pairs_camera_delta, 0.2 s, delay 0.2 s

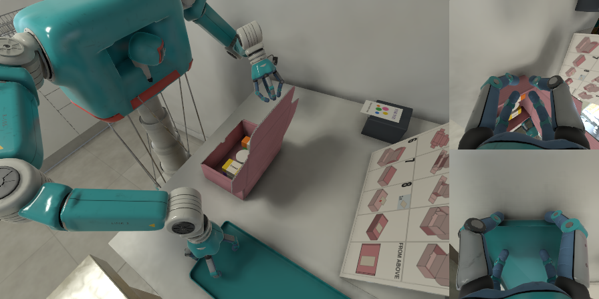R -23 266 550, 25 70 67, 96 -28 -7, 86, tips 0 -50 123, 50 0 123, 0 49 123, -49 0 123. L 170 -188 754, 41 87 27, 91 -38 -16, 26, tips 0 20 123, 20 0 123, 0 -20 123, -20 0 123. Base. Camera 605, -11 -64 -76

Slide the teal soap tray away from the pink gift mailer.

R: position x=+24 y=+11 z=-13 rotation rx=-0.9 ry=+0.7 rz=-0.6 grip=-1 thumb thumb_x=+0 thumb_y=+0 thumb_z=+0 index index_x=-2 index_y=+0 index_z=+0 middle middle_x=+0 middle_y=+0 middle_z=+0 ring ring_x=+0 ring_y=+0 ring_z=+0 | L: position x=+0 y=+0 z=+0 thumb thumb_x=+0 thumb_y=+0 thumb_z=+0 index index_x=+0 index_y=+0 index_z=+0 middle middle_x=+0 middle_y=+0 middle_z=+0 ring ring_x=+0 ring_y=+0 ring_z=+0 | base forward=+0 left=+0 turn_left=+0.0
